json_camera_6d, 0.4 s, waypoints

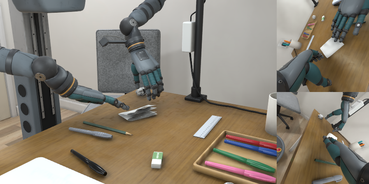R -125 94 848, 18 95 26, 78 -30 55, 30, tips 55 104 74, 27 144 97, 4 154 102, -18 145 98, -40 123 85. L 18 -4 989, 9 88 46, -45 -38 81, 81, tips 15 1 124, 21 -94 125, 4 -95 125, -12 -95 121, -28 -96 107. Camera 1085, -2 -95 -30
{"right": {"position": [-0.125, 0.094, 0.848], "rotation": [-0.603, -0.102, 0.792, 0.778, -0.297, 0.554], "gripper": 0.030, "thumb": [0.055, 0.104, 0.074], "index": [0.027, 0.144, 0.097], "middle": [0.004, 0.154, 0.102], "ring": [-0.018, 0.145, 0.098], "little": [-0.040, 0.123, 0.085]}, "left": {"position": [0.018, -0.004, 0.989], "rotation": [-0.891, 0.277, -0.361, -0.446, -0.376, 0.812], "gripper": 0.081, "thumb": [0.015, 0.001, 0.124], "index": [0.021, -0.094, 0.125], "middle": [0.004, -0.095, 0.125], "ring": [-0.012, -0.095, 0.121], "little": [-0.028, -0.096, 0.107]}}

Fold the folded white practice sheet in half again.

{"right": {"position": [-0.135, 0.091, 0.841], "rotation": [-0.606, -0.117, 0.787, 0.772, -0.326, 0.546], "gripper": 0.030, "thumb": [0.056, 0.104, 0.074], "index": [0.027, 0.143, 0.097], "middle": [0.004, 0.153, 0.102], "ring": [-0.018, 0.145, 0.097], "little": [-0.040, 0.123, 0.085]}, "left": {"position": [0.018, -0.004, 0.989], "rotation": [-0.891, 0.277, -0.360, -0.445, -0.375, 0.813], "gripper": 0.081, "thumb": [0.015, 0.001, 0.124], "index": [0.021, -0.094, 0.125], "middle": [0.004, -0.095, 0.125], "ring": [-0.012, -0.095, 0.121], "little": [-0.028, -0.096, 0.107]}}
